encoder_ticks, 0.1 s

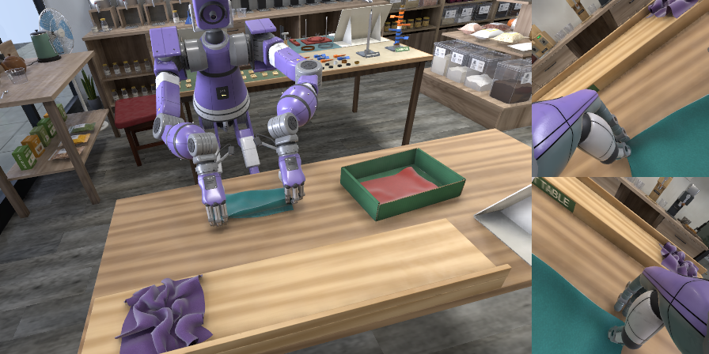R joints 81 9 -34 64 17 -72 27, 696 -99 22, -1 0 -100, 100 1 -1, 25, tips 15 27 124, 21 67 125, 4 67 125, -13 67 122. L joints 110 23 -93 62 59 -55 50, 700 110 40, -4 0 -100, -100 1 4, 0, tips 15 -35 125, 20 -48 125, 4 -50 127, -13 -46 122. Torso joints 384. Base. Camera 1446 -86 658, -81 14 -57, 22 97 -7
2966,2155,1656,2779,2237,1234,2352,25,15,27,124,21,67,125,4,67,125,-13,67,122,3298,2305,991,2752,2718,1426,2615,0,15,-35,125,20,-48,125,4,-50,127,-13,-46,122,384,0,0,2048

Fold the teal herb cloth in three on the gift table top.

2960,2152,1655,2768,2233,1249,2351,27,15,25,124,21,68,125,4,68,125,-13,68,122,3298,2304,991,2751,2718,1426,2614,0,16,-53,119,20,-41,122,5,-44,123,-13,-46,122,384,0,0,2048
